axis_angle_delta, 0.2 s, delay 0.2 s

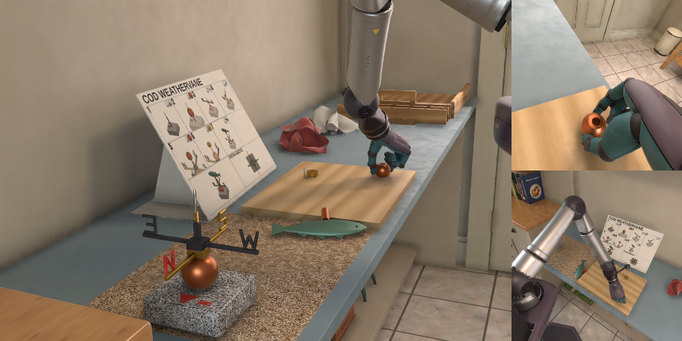R 267 -431 839, 13 -35 -93, -94 -34 0, 18, tips 16 23 124, 15 69 125, 6 44 71, -10 40 63, -21 40 57. Base. Camera 557 988 1257, 1 -96 -28, -100 0 -3

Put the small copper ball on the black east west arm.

position: 1.0 1.8 5.1; rotation: 0.14 0.27 0.95 0.3; gripper: 0.3; thumb: 0.1 1.7 -0.4; index: 0.2 -1.5 -0.4; middle: 0.0 0.0 -0.4; ring: 0.0 0.0 -0.4; little: 0.0 0.1 -0.3
base: 0.0 0.0 0.0
